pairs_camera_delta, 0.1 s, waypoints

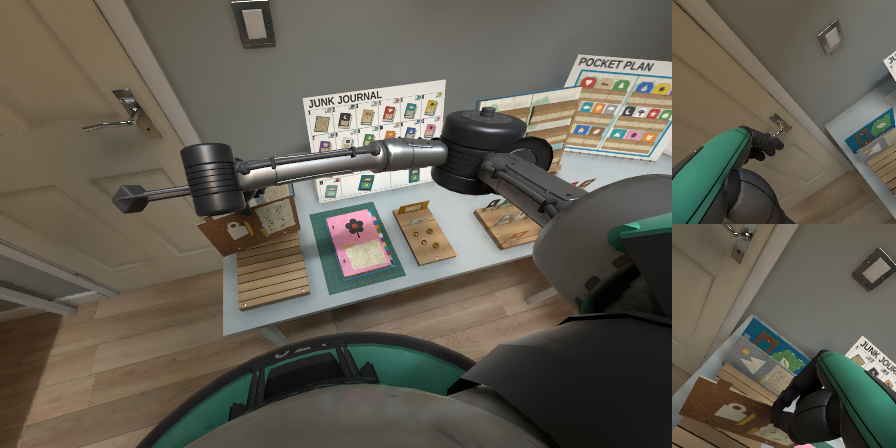R -175 -33 470, -3 50 87, -25 -84 48, 0, tips 15 39 124, 17 51 126, 7 44 71, -10 41 64, -21 40 57. L -363 -162 191, -1 56 83, 25 80 -54, 96, tips 15 12 123, 21 -106 124, 4 -106 125, -13 -107 122, -28 -104 102. Base. Head -14 54. Camera 577, 1 -56 -83

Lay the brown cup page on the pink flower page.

R: position x=+10 y=-25 z=-35 rotation rx=-0.5 ry=+0.1 rz=-0.2 thumb thumb_x=+1 thumb_y=+10 thumb_z=-3 index index_x=+1 index_y=-9 index_z=-3 middle middle_x=+0 middle_y=+0 middle_z=-3 ring ring_x=+0 ring_y=+0 ring_z=-3 little little_x=+1 little_y=+0 little_z=-2 | L: position x=+0 y=-1 z=+0 rotation rx=+0.1 ry=+0.0 rz=+0.0 | base forward=+1 left=+0 turn_left=+0.0 | head pan=+0.0 tilt=-0.2
